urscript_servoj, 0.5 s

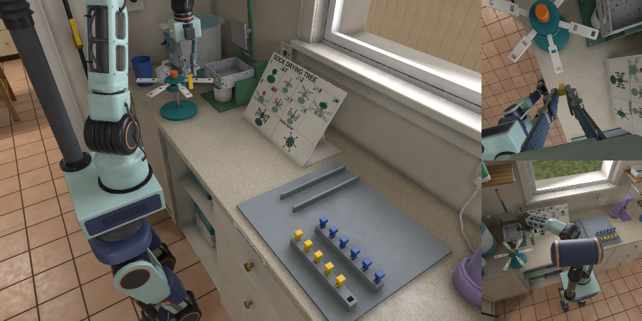R joints -49 17 -9 94 3 70 131, 381 318 272, 0 0 -100, 100 -3 0, 19. Torso joints 431. Base. Camera -54 -780 793, 40 67 -63, 86 -51 0
servoj([-0.8632, 0.2906, -0.1563, 1.6375, 0.0461, 1.2211, 2.2935])
rq_move(220)
set_torso([0.431])
set_base([0.000, 0.000, 0.0000])

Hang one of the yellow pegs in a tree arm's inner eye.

servoj([-0.9356, 0.4521, -0.1188, 1.4049, 0.0562, 1.2851, 2.4091])
rq_move(254)
